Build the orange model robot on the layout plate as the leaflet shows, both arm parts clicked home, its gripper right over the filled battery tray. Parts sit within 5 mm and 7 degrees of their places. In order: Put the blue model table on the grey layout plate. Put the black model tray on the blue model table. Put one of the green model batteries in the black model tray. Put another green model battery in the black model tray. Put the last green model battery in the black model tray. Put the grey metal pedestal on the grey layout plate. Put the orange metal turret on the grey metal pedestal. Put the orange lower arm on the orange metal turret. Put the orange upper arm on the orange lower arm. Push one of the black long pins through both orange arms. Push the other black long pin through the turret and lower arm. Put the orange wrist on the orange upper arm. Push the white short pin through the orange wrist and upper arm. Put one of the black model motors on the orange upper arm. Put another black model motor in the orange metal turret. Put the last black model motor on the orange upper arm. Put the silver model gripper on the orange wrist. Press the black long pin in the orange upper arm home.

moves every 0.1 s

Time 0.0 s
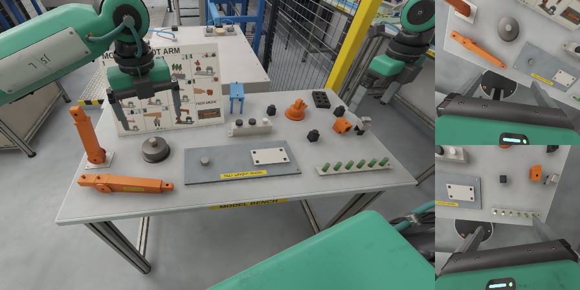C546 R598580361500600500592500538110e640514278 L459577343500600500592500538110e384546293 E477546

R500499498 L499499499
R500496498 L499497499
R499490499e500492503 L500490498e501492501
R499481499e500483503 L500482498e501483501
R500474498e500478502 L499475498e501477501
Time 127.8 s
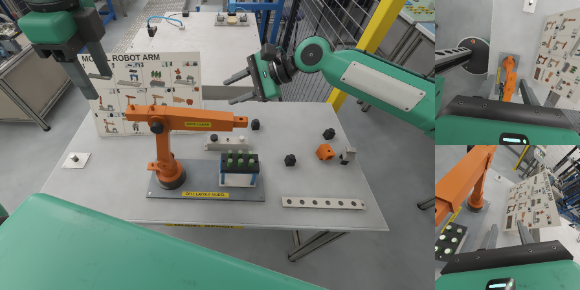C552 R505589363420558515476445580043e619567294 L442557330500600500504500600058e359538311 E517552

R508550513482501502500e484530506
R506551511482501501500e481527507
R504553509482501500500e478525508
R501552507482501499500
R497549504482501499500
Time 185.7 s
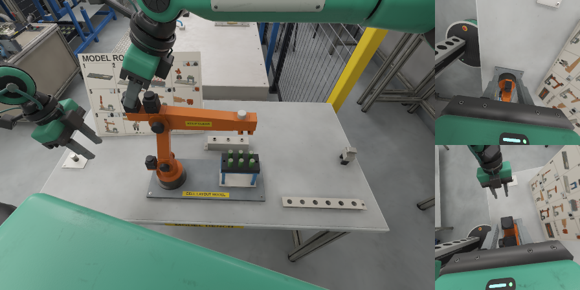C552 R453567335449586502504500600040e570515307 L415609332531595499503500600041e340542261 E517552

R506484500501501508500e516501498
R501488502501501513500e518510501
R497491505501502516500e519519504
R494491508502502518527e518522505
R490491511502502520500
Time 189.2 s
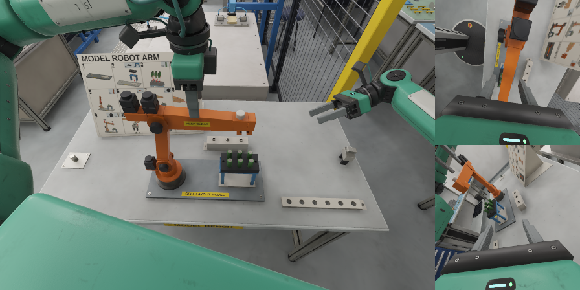C552 R574611363410542487510548587067e632582277 L485574334500600500503500600051e395536341 E517552

R554516489503499495500e509496491
R553517486504500494500e511497488 L500499499
R552517484504500493500e511497487
R553518483506500493500e511498486
R553518484508500493500e511497485
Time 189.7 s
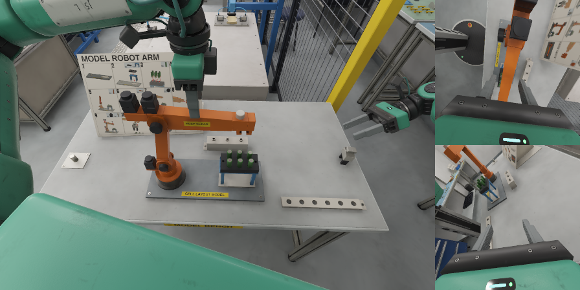C552 R603621355415553491514539591067e638581269 L486574334500600500503500600051e395536341 E517552

R550520484510500491500
R545520486513500490500
R534519488515500490500
R523519491515500490500
R511516496514500491500
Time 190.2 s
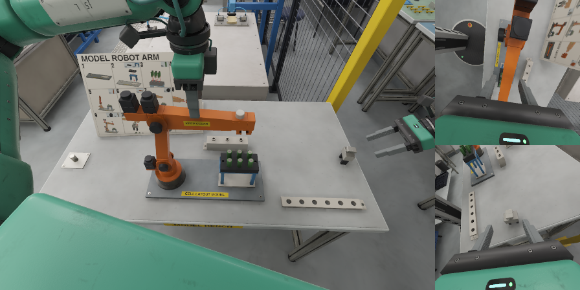C552 R622631349426567506519512597067e645581256 L486573334500600500503500600051e394536341 E517552

R502513500512500493500
R496510501508500495500
R494508500505500497500
R494504500e500499500
R495502500 L499500499
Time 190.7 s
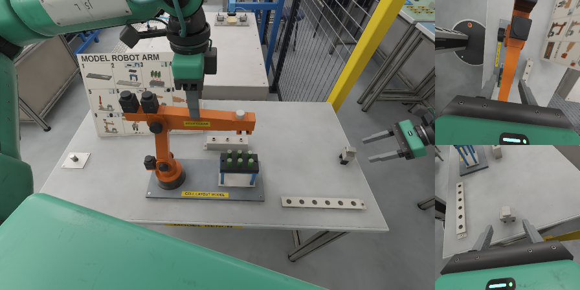C552 R621636350430570513519500598067e647582251 L486574334500600500503500600051e395536341 E517552

R496500500
R497500499
hold
hold
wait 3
R498498500 L498499499
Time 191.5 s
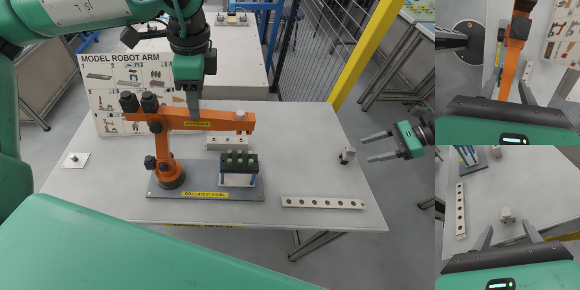C552 R620637350430570513519501598067e647582251 L486574334500600500503500600051e395536341 E517552

hold
L498499499
hold
hold
R492505501 L499508499
R485511503500501499500 L499516499501501500500
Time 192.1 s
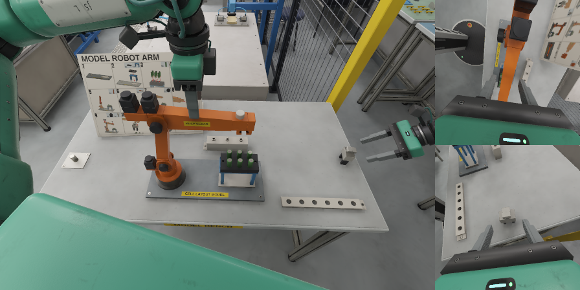C552 R619637351430570513519500598067e647583252 L485575334500600500503500600051e394537341 E517552

R481516504 L500521499
R482516504501501499500 L500522499
R485514503 L500518499
R489509501 L499512499
R492505500 L499506499
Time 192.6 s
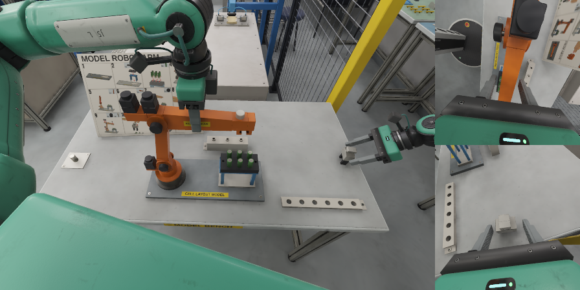C552 R611645353431571515521500598067e645587253 L486585334500600500504500600051e394542342 E517552

R495503499 L498504499
hold
L499500499
R499499500500500500460 L500499499500500500460
R499499500500500500460 L499499499500500500460
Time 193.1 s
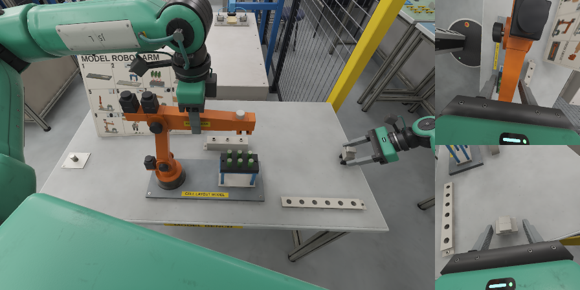C552 R610646353431571515521500598067e645587253 L485586334500600500504500600045e394543342 E517552

R499498499500500500460 L499499499500500500460
R499498499500500500460 L499499499500500500472
R499498499500500500490
R500499499500500500490
R500499499500500500490
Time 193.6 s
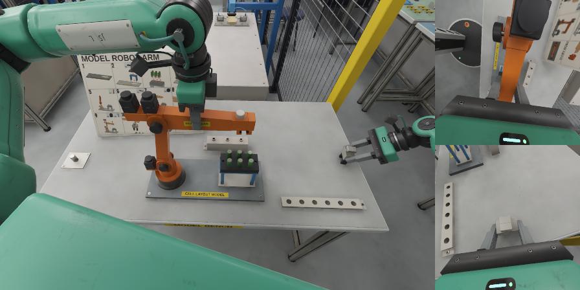C552 R610646353431571515521500598043e644587253 L485586334500600500504500600028e394543342 E517552

hold
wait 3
R498489499499502499500
R496479498497505499500
R489470497495509497500e508483496
R479466496493513496500e509479495
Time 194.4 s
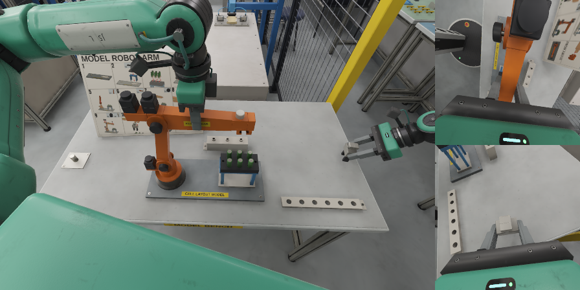C552 R608639352434573516528504596043e647583251 L485586334500600500504500600028e394543342 E517552

R467465494492515496500e508479495
R458468492491515496500
R452472490492515496500
R450475489494515496500
R449478487495516496500
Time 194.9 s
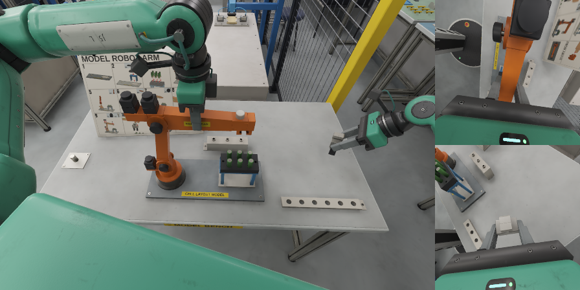C552 R586624349446581523554513583043e650574249 L485586334500600500504500600028e394543342 E517552

R450480486496516496500e498486512
R452479483498516495500
R455477479500517494500
R459477474502517494500
R462478471504517494500
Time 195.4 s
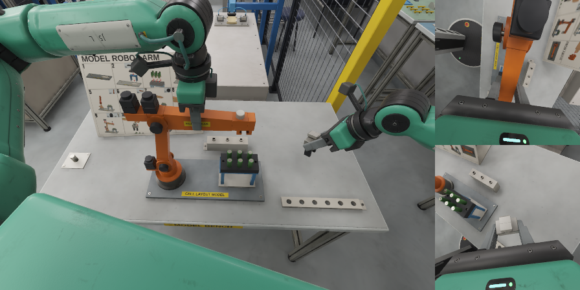C552 R562613339463586536577507563043e649566255 L486586334500600500504500600028e394543342 E517552

R462479471505518495500
R460480473506518496500
R455482477507518497500
R452484481507517499500e465498555
R450486484507517501500
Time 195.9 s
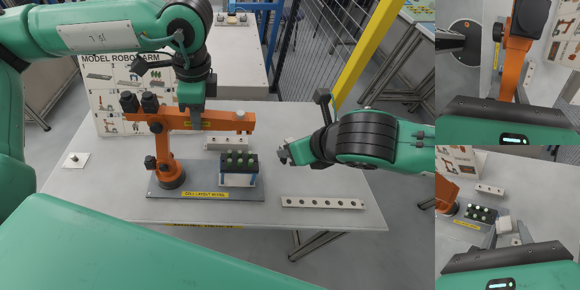C552 R539603326484582554594496535043e638564275 L486586334500600500504500600028e394543342 E517552

R450487485506517502500
R451488488507517503500
R455488491507517503500e436500550
R465491495507515503500e445491537
R476494499506512503500e462481524
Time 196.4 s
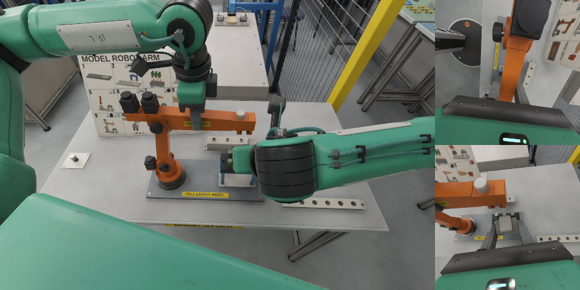C552 R516597321498574567600498505043e607563303 L486586334500600500504500600028e394543342 E517552

R488498502504508503500e479483511
R496499504502504502500e493487504
R500500505501502501500e500488500 Le500500500
R501501504e502489500
hold
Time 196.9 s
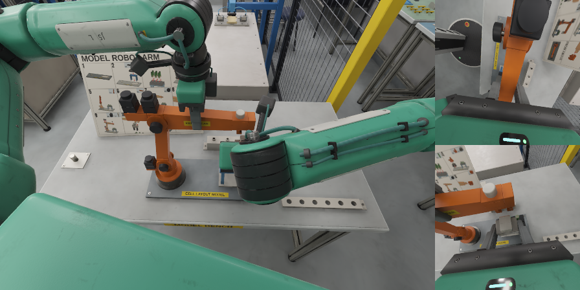C552 R513597324502571570600501496043e601555306 L486586334500600500504500600028e394542341 E517552

hold
R500499499
hold
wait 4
R501500498
hold
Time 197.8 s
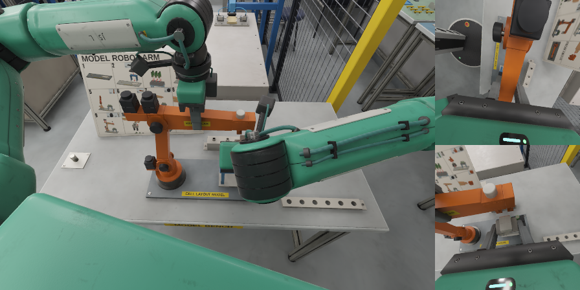C552 R513597324502572570600501496043e601555306 L486586334500600500504500600028e394542342 E517552

hold
hold
R501500503
R501500508
R501500510
R500500509
